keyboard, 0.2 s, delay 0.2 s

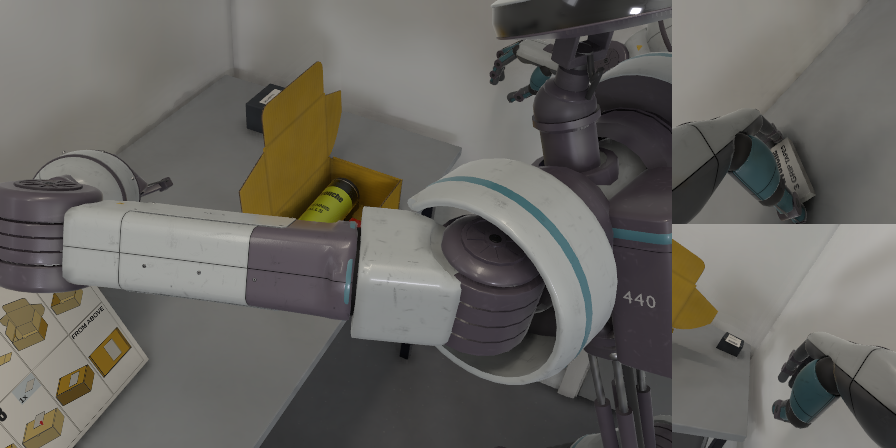R 409 784 1411, -37 86 36, -62 -51 59, 31, tips 21 32 153, 30 84 155, 6 84 154. L -424 986 1067, -5 100 -5, 69 0 -72, 101, tips 22 4 154, 29 -119 157, 5 -117 154. Base. Camera 1810, 3 65 76, 100 -4 0

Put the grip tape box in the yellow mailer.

R> x1 L> r2 x15
